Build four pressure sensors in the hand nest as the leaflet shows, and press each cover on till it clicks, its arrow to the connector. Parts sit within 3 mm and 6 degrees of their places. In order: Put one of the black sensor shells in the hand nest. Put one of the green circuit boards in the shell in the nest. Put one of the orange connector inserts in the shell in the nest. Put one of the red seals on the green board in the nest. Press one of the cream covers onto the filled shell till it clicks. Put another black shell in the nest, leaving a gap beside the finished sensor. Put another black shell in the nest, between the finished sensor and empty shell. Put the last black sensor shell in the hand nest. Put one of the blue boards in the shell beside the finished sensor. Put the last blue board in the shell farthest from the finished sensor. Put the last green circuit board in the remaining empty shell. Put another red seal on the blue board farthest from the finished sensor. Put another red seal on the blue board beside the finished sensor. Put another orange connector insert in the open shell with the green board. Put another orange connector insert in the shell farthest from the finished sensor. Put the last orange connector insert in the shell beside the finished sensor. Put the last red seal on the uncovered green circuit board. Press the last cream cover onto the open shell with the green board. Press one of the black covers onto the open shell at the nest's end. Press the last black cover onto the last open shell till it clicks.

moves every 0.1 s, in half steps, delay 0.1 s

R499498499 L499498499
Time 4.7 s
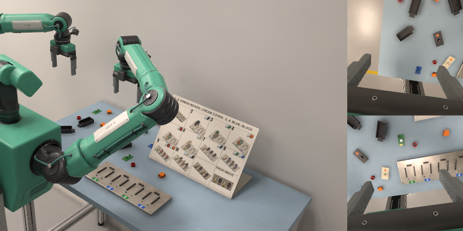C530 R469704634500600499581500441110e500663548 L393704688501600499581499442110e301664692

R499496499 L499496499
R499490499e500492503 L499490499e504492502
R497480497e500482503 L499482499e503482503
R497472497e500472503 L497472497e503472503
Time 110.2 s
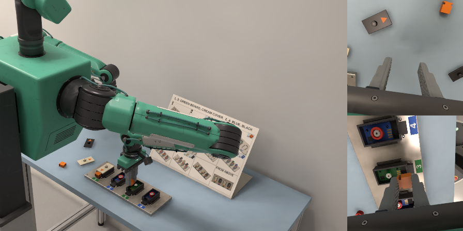C530 R478767577500600500441500419021e551680529 L445752673500600500558500581044e358675699

R497516497
hold
hold
L499498499
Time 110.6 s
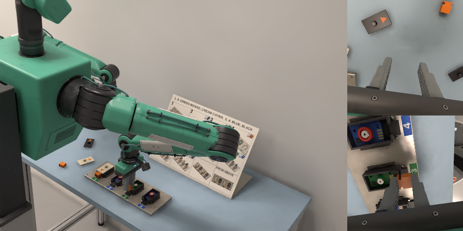C530 R476771575499600499442499419021e550682530 L445752673500600500558500581044e358675699

hold
hold
hold
L500498497
hold
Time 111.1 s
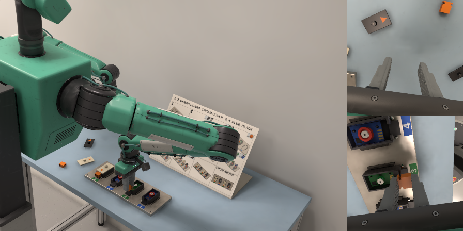C530 R476771575499600499442499419021e550682530 L445752673500600500558500581044e358675699

hold
hold
R499502499
R500506500501498499500
R499508499
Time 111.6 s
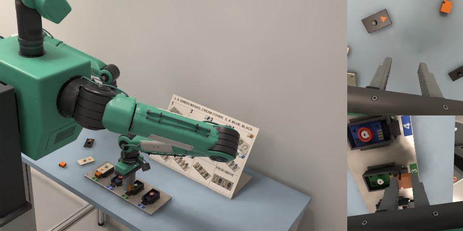C530 R477772575499600499442499419021e550683530 L445752673500600500558500581044e358675699

R497508500
R497510500
R499512499
R499514499
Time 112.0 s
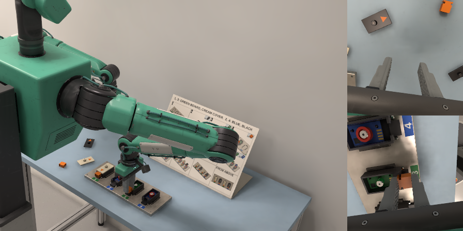C530 R477774576500600500442500418021e550684530 L445752673500600500558500581044e358675699

R499512499
R499506499
hold
hold
R497502500499500499510
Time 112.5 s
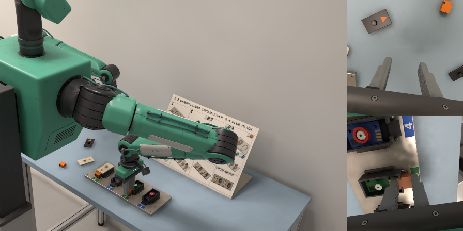C530 R477776575500600500442500418021e549685530 L445752673500600500558500581044e358675699

R497502500499500499508
R499502499500500500500
R497500497
R496484498
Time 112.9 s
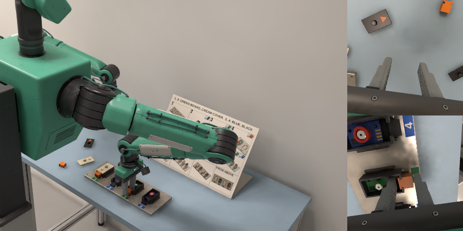C530 R477776576500600500442500418029e549685531 L445752673500600500558500581044e358675699

R493458498500498500500
R471444513500480500500
R431450538500454500500e490494612
R401468558500432500515e467508669
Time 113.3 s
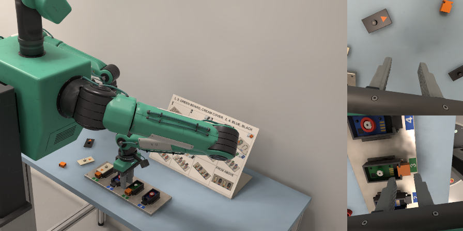C530 R473768578500600500451500413029e550683533 L445752673499600500558500581044e358675699

R387486566499422499500e446516687
R381496569499420499500e423516686
R379498568500418500500
R378498566501418501500
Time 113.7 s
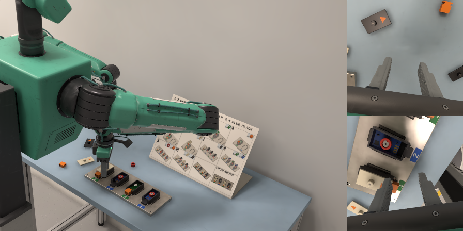C530 R449766592501600500506499400044e539686570 L445752673499600500558500581044e358675699

R381498566501418501500
R382498565500418500500
R384496566500420500500
R391498562500426503500
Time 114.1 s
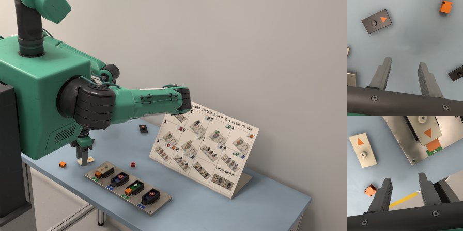C530 R424765607501600500562499422044e516685600 L445752673500600500558500581044e358675699

R407504553500436503500
R431514538501450501500
R457524522501468501500
R481522509501484501500
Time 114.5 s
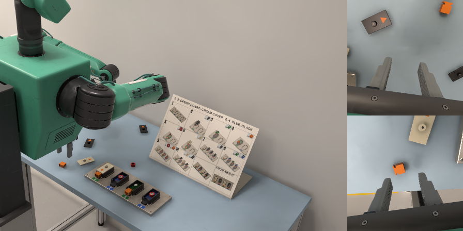C530 R406768617500600500589500455044e495682615 L444752673500600500558500581044e358675699

R494512503
hold
hold
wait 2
R502498496
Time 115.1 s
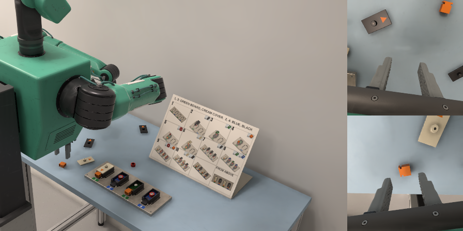C530 R404770618500600500591500459044e492684616 L445752673500600500558500581044e358675699

R504498496
hold
hold
hold
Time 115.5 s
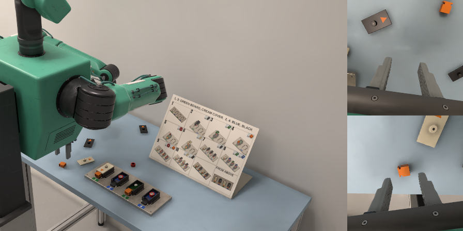C530 R405770618500600500591500458044e492684616 L445752673500600500558500581044e358675699

R497520497500498500500
R497542497
R497548497500498500500
R500540497
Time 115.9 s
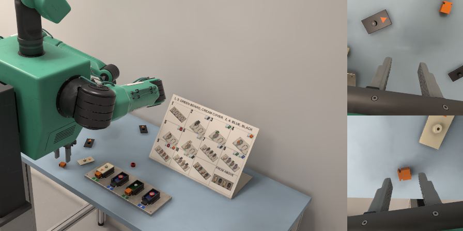C530 R404777618500600500591500460044e491688615 L445752673500600500558500581044e358675699

R500528497
R501518499501500499460
R500508497500500500460
R500502497500500500460
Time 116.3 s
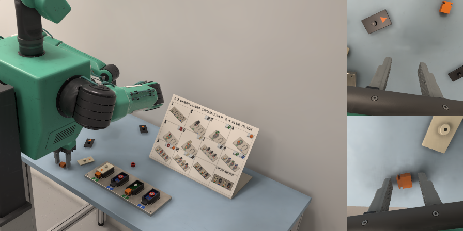C530 R404782618500600500592500460034e490690615 L445752673500600500558500581044e358675699

R500498497500500500477
R500494497 L499500501500494500500
R502470496 L494506520500468500500e490498501
R507440493500504500500 L486512541501438499500
